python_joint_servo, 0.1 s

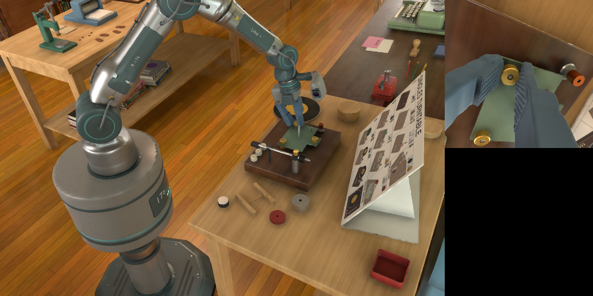R joints -31 39 97 -16 35 147, 584 283 70, 23 -5 -97, 95 -22 24, 19. Torso joints 138. Base. Camera 662 -810 876, -24 73 -63, 97 23 -10
arm.servo_j([-0.537, 0.681, 1.693, -0.287, 0.608, 2.557])
arm.gripper.move(0.019)
torso.move(0.138)
base.move(0.000, 0.000, 0.000)

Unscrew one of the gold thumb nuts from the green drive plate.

arm.servo_j([-0.509, 0.659, 1.743, -0.165, 0.505, 2.023])
arm.gripper.move(0.013)
